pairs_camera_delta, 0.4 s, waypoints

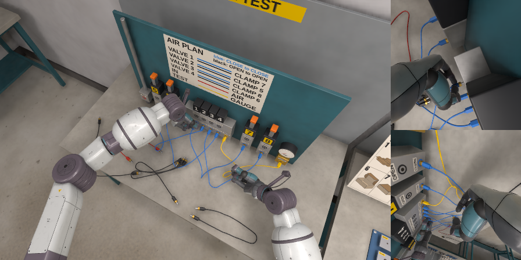R 153 166 1055, -75 -56 36, 6 48 87, 8, tips 24 38 133, 26 79 136, 9 54 93. L -6 -8 1226, 69 45 57, 65 -4 -76, 0, tips 24 -44 133, 27 -70 136, 9 -56 78. Base. Camera 1949, -3 -47 -88

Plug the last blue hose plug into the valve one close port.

R: position x=+0 y=+0 z=+0 grip=+1 thumb thumb_x=+0 thumb_y=-1 thumb_z=+0 index index_x=+0 index_y=+0 index_z=+0 middle middle_x=+0 middle_y=+0 middle_z=-1 | L: position x=-6 y=+8 z=-5 rotation rx=+0.1 ry=+0.1 rz=+0.0 thumb thumb_x=+2 thumb_y=-9 thumb_z=-4 index index_x=+2 index_y=+9 index_z=-5 middle middle_x=+0 middle_y=+0 middle_z=+0 | base forward=+0 left=+0 turn_left=+0.0
